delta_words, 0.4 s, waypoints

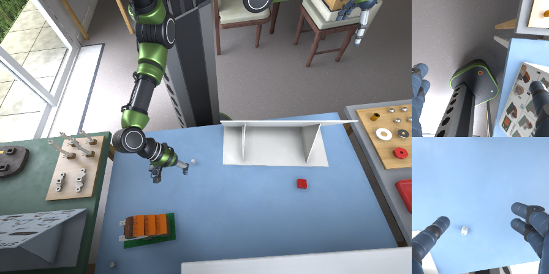R -200 739 299, 0 100 0, -100 0 8, 79, tips 0 -49 146, 12 47 146, -12 47 146. L 463 535 738, 0 100 0, 4 0 -100, 126, tips 0 75 145, 12 -74 147, -12 -74 147. Base. Camera 863, -9 86 51, 99 10 0

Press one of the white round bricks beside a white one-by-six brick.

R right 47 down 34 away 70 ccw 31 open 1t500499500i500500500m500500500
